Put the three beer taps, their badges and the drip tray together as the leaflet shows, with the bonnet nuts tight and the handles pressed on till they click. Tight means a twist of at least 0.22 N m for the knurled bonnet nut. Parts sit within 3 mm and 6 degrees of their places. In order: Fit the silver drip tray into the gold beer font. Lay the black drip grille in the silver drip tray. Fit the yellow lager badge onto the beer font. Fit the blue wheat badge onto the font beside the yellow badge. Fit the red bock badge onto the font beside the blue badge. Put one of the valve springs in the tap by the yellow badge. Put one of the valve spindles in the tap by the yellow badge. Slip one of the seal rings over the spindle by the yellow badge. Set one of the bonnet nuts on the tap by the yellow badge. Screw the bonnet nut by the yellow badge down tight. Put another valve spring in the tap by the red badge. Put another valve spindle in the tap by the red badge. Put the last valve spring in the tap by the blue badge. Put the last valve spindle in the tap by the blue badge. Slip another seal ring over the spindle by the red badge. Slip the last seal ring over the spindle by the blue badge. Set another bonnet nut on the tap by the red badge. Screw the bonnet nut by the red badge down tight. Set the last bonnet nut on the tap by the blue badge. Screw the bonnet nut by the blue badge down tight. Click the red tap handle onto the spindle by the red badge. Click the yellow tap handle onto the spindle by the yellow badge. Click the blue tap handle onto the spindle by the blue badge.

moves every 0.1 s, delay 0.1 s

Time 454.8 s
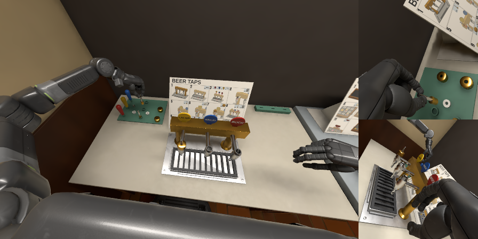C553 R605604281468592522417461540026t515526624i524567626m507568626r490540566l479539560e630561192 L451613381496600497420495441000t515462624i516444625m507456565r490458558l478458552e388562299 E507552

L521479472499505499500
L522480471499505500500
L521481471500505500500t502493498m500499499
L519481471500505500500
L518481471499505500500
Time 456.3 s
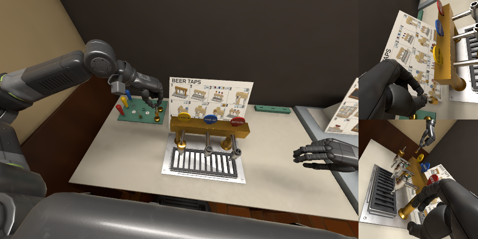C553 R605604281468592522417461540026t515526624i524567626m507568626r490540566l479539560e630561192 L482588336495600498407495463000t516462624i516444625m507455564r490458558l478458552e385551297 E507552

L526495468499506499500
L527496473499506499500
L529497478499505500500
L532499482500503499500e526493522
L534500485
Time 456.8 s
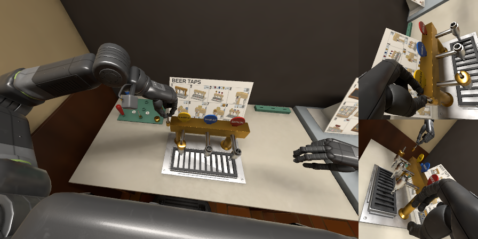C553 R605603281468592522417461540026t515526624i524567626m507568626r490540566l479539560e630561192 L496586321495600498404495471000t516462624i516444625m507455564r490458558l478458552e392550304 E507552

L535500488
L537500489501500498500
L537501489
L537501489501500498500
L537500489
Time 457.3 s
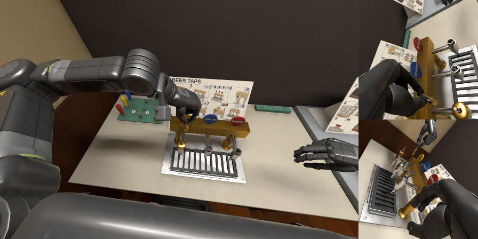C553 R605603281468592522417461540026t515526624i524567626m507568626r490540566l479539560e630561191 L514586315498600499404497472000t516462624i516444625m507455564r490458558l478458552e407547315 E507552

L537500489
L536500488500500499500
L536501487
L536502487e543495509
L537502487
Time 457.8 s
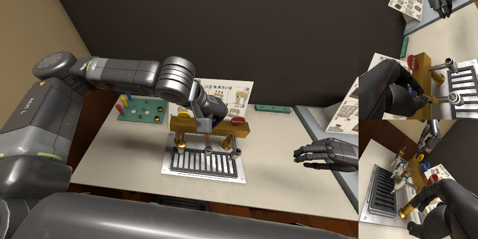C553 R604603281468592522417461540026t515526624i524567626m507568626r490540566l479539560e629561191 L533587309498600499404498472000t516462624i516444625m507455564r490458558l478458552e427546322 E507552

L537501487
L536502487
L534503487
L532505488t500494498
L528510489
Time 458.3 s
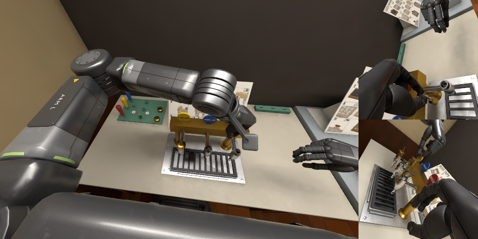C553 R604604281468592522417461540026t515526624i524567626m507568626r490540566l479539560e629561192 L551589302498600499404498472000t516462624i516444625m507455564r490458558l478458552e448546325 E507552

L524513489
L517513492
L511510494
L505505497
hold
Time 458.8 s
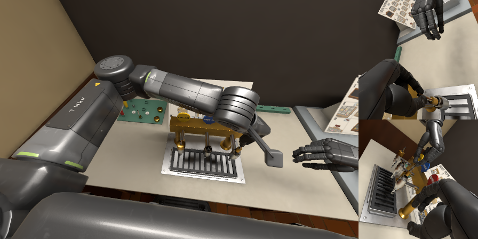C553 R604604281468592522417461540026t515526624i524567626m507568626r490540566l479539560e629561192 L561595298499600499404498471000t516462624i516444625m507455564r490458558l478458552e461549323 E507552

hold
hold
L500500501501500500500
hold
L500500500502500500500
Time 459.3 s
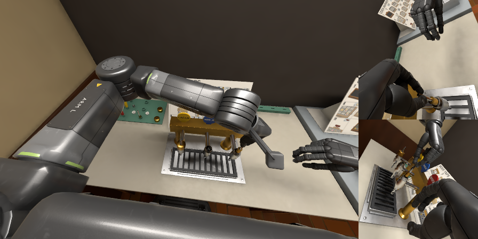C553 R604604281468592522417461540026t515526624i524567626m507568626r490540566l479539560e629561192 L561595298499600500404499472000t516462624i516444625m507455564r490458558l478458552e462549323 E507552

L499500500502500500500
L499500500502500500500
L499500501
hold
hold
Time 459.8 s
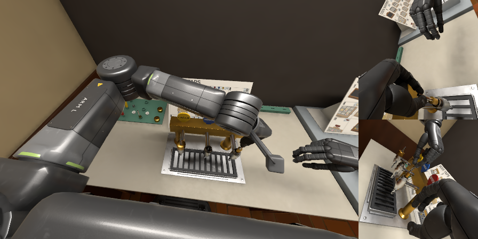C553 R604604281468592522417461540026t515526624i524567626m507568626r490540566l479539560e629561192 L561595298499600502404499471000t516462624i516444625m507455564r490458558l478458552e462549323 E507552

hold
L499500501
L499501501
L499502501e501498500
L499503501
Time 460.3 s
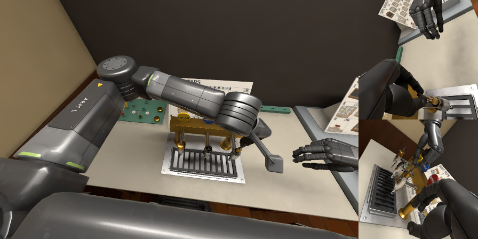C553 R604604281468592522417461540026t515526624i524567626m507568626r490540566l479539560e629561192 L561596298499600502404499471000t516462624i516444625m507455564r490458558l478458552e462549323 E507552

L499503501
L499503501
L499503501
L499502500
L499502500
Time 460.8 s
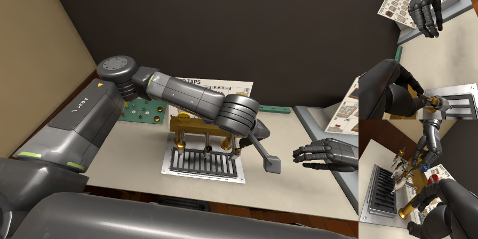C553 R604604281468592522417461540026t515526624i524567626m507568626r490540566l479539560e629561192 L561597298499600502404499471000t516462624i516444625m507455564r490458558l478458552e462549323 E507552

L499503500
L499503500
L499503500
L499502500
L499503501
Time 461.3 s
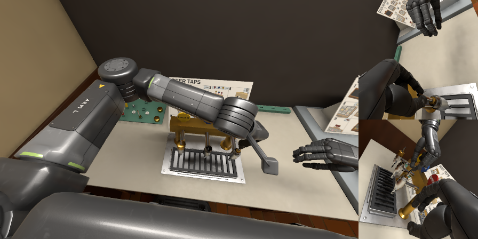C553 R604604281468592522417461540026t515526624i524567626m507568626r490540566l479539560e629561192 L561599298499600502404499471000t516462624i516444625m507455564r490458558l478458552e462550323 E507552

L499502501
L499503501
L499503500
L498503500
L498502500
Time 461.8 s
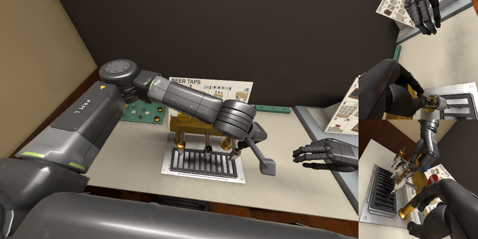C553 R604604281468592522417461540026t515526624i524567626m507568626r490540566l479539560e629561192 L561601298499600502404499471000t516462624i516444625m507455564r490458558l478458552e462551323 E507552

L499502501
L499503501
L499499501
hold
hold
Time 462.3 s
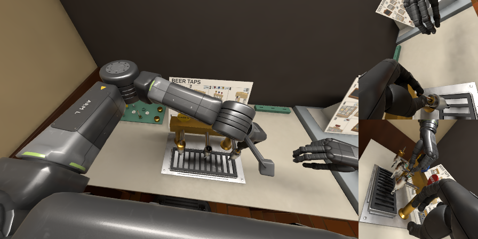C553 R604604281468592522417461540026t515526624i524567626m507568626r490540566l479539560e629561192 L561601298499600502404499471000t516462624i516444625m507455564r490458558l478458552e462552323 E507552

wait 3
Lt501495498
Lt500498499i500502499
Lt500501500i500499500
hold
Lt500501500i500498500
Lt500502500i500498500
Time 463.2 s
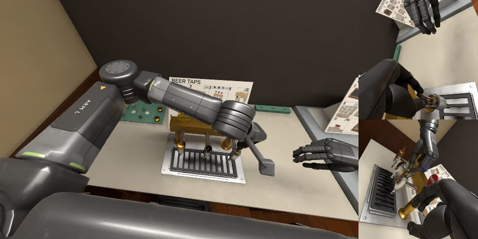C553 R604604281468592522417461540026t515526624i524567626m507568626r490540566l479539560e629561192 L561601298499600502404499471000t516463624i516443625m507455564r490458558l478458552e462552323 E507552

Lt500505500i499495500m500500501
Lt500510500i499490500m500501505r500501504l500501503
Lm500500504
Lm500501506l501502505
Lt500503500m500501504r500500502
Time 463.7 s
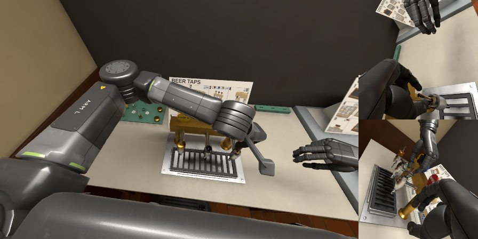C553 R604604281468592522417461540026t515526624i524567626m507568626r490540566l479539560e629561192 L561601298499600502404499471012t516472624i515434625m507456568r490459561l478459555e462552323 E507552

Lm500501504r500500502l501501503
Lr500500502l500500502
Lm500500502r500500502
Lr500500502l500500501
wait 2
L500491500r500501501
L499484500
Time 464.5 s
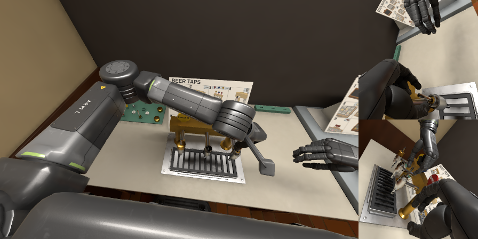C553 R604604281468592522417461540026t515526624i524567626m507568626r490540566l479539560e629561192 L561601298499600502404499471016t515475624i515432625m507457574r490459565l479461559e462552323 E507552

L495479502499500500500
L488480505498500501500
L474483511498500502500
L462487515497500502500
L456490516497500502500
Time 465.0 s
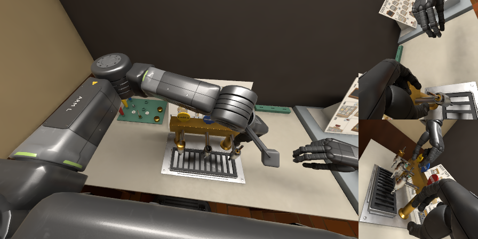C553 R604604281468592522417461540026t515526624i524567626m507568626r490540566l479539560e629561192 L557593300497600501404498471016t515475624i515432625m507457574r490460566l479461559e458547324 E507552

L457493514
L459495512499499501500e459496498
L461496512
L460496512500498501500
L460497511
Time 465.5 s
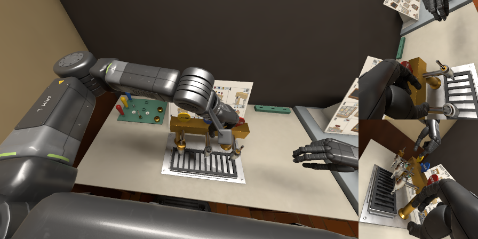C553 R604604281468592522417461540026t515526624i524567626m507568626r490540566l479539560e629561192 L537590306496600498405496470016t515475624i515432625m507457574r490460566l479461559e436547324 E507552

L458497511500498500500
L458498511500498500500
L458499512500497501500
L460500513501495501500
L461500516502494501500
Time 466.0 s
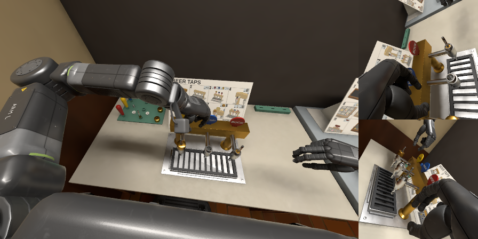C553 R604604281468592522417461540026t515526624i524567626m507568626r490540566l479539560e630561192 L519589311496600498406496467016t515475624i515432625m507457574r490460566l479461559e414548318 E507552

L462501518502493501500e464499479
L462502520502493502500
L463502520502493502500
L464501521503493502500
L465503521503492502500
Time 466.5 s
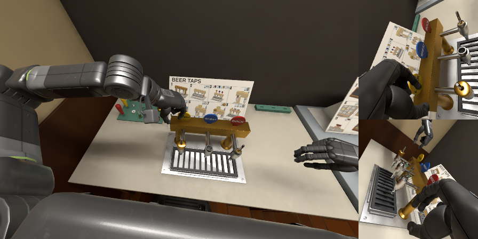C553 R605603281468592522417461540026t515526624i524567626m507568626r490540566l479539560e630561191 L498589321494600501410495456016t515475624i515432625m507457574r490460566l479461559e396547307 E507552

L467505522503492502500
L469506524503490503500
L472507528504489504500e487500487
L475508529504490504500
L484505520
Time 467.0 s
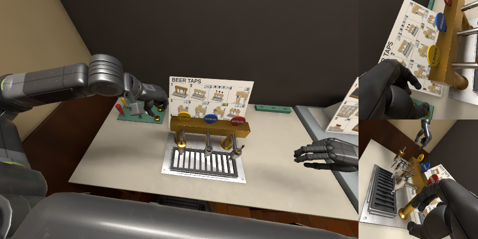C553 R605603281468592522417461540026t515526624i524567626m507568626r490540566l479539560e630561192 L482591333489599505418494443016t515475624i515432625m507457574r490460566l479461559e386549298 E507552

L493503509501497501500
hold
hold
hold
L490504513501496501500
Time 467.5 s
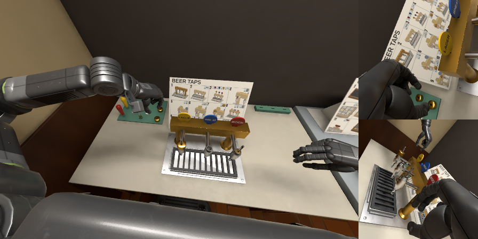C553 R605604281468592522417461540026t515526624i524567626m507568626r490540566l479539560e630561192 L478594338487599507422494438016t515475624i515432625m507457574r490460566l479461559e385550297 E507552

L480509525503492502500
L474513533504490503500
L474514534504490504500
L475514534504490504500
L476514533504490504500
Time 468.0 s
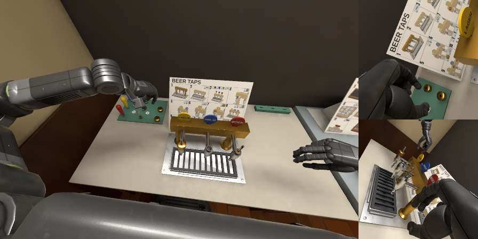C553 R605604281468592522417461540026t515526624i524567626m507568626r490540566l479539560e630561192 L469598350482598509430494429016t515475624i515432625m507457574r490460566l479461559e384552295 E507552

L476514532504490505500
L476514532504490505500e504502504
L476515532504490506500
L476515532504490506500
L477517531503490506500
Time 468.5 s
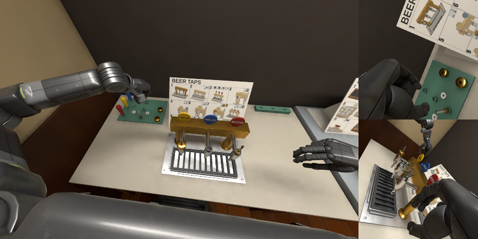C553 R605604281468592522417461540026t515526624i524567626m507568626r490540566l479539560e630561192 L456605366472595512444494418016t515475624i515432625m507457574r490460566l479461559e385554296 E507552

L477517531503490505500
L478518530503491505500
L478519529504491506500
L479521528504490506500
L479523526503490505500
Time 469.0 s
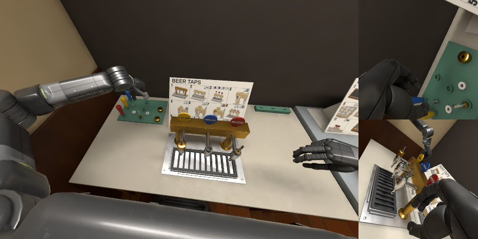C553 R605604281468592522417461540026t515526624i524567626m507568626r490540566l479539560e630561192 L444613381461592511459493409016t515475624i515432625m507457574r490460566l479461559e389558300 E507552

L479525525503492505500e511507510
L478526524502493505500
L479527524502494505500
L479529522501494504500
L481532519501495504500
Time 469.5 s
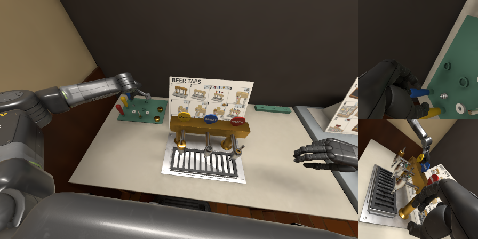C553 R605603281468592522417461540026t515526624i524567626m507568626r490540566l479539560e630561191 L432624393452587508473494404016t515475624i515432625m507457574r490460566l479461559e395562305 E507552

L482532515502495504500
L485531511
L488528508
L491523505
L494516503
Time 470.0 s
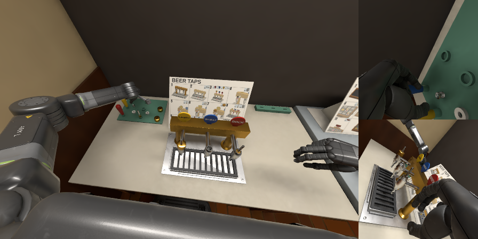C553 R605603281468592522417461540026t515526624i524567626m507568626r490540566l479539560e630561191 L424640400447585506480494402016t515475624i515432625m507457574r490460566l479461559e400570307 E507552

L496508501
L498503500
hold
hold
L499500500t500499500
L499502500t500497500i500503500m500500498r500499498l500500499
